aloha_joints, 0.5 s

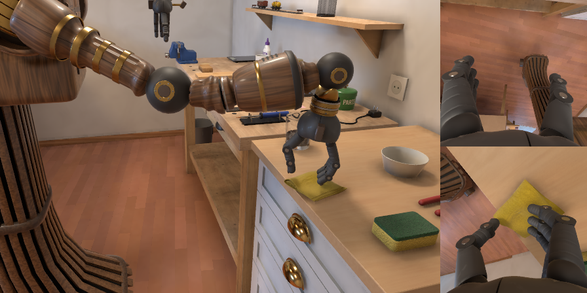R joints 56 22 45 14 -110 13, 663 -460 939, -10 6 -99, 87 -48 -12, 50, tips 0 -35 145, 23 33 147, 0 33 146, -23 33 147. L joints -10 141 121 -47 57 -68, 435 370 1152, 0 0 -100, 0 -100 0, 126, tips 0 76 145, 23 -74 147, 0 -74 147, -23 -74 147. Torso joints 770. Camera 280 -1101 1315, 24 88 -41, 97 -25 1
[-0.175, 2.460, 2.104, -0.827, 1.003, -1.182, 1.00, 0.000, 0.076, 0.145, 0.023, -0.074, 0.147, 0.000, -0.074, 0.147, -0.023, -0.074, 0.147, 0.977, 0.392, 0.791, 0.250, -1.913, 0.229, 0.40, 0.000, -0.035, 0.145, 0.023, 0.033, 0.147, 0.000, 0.033, 0.146, -0.023, 0.033, 0.147, 0.770]

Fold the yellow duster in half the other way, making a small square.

[-0.175, 2.461, 2.103, -0.826, 1.003, -1.182, 1.00, 0.000, 0.076, 0.145, 0.023, -0.074, 0.147, 0.000, -0.074, 0.147, -0.023, -0.074, 0.147, 0.972, 0.385, 0.771, 0.240, -1.891, 0.190, 0.40, 0.000, -0.035, 0.145, 0.023, 0.033, 0.147, 0.000, 0.033, 0.146, -0.023, 0.033, 0.147, 0.770]
